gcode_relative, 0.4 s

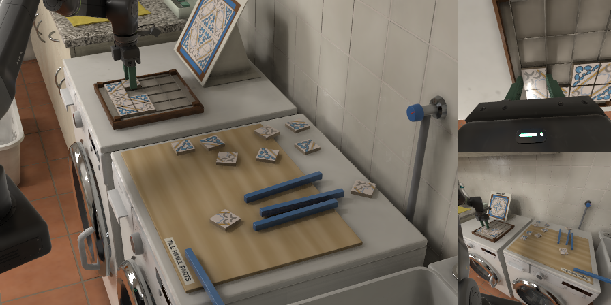R 642 366 39, 0 0 -100, -25 -97 0, 48. Base. Camera -176 -1273 928, 49 69 -54, 81 -59 -1

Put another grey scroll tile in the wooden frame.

G91 G1 X-0.4 Y0.0 Z-4.5 A0.0 B0.0 C0.0 S62.0
